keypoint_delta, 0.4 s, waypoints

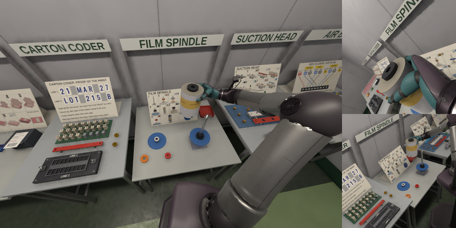R 121 386 502, -95 13 -27, -27 0 96, 96, tips 13 -15 121, 19 112 121, 2 112 123, -14 111 119, -30 105 102. Base. Head 13 48. Camera 827, 0 74 67, 100 0 0

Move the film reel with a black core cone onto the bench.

R483605523496501505501499507t504526504i500478506m503486502r501494502l501497501 B500500500 E500500
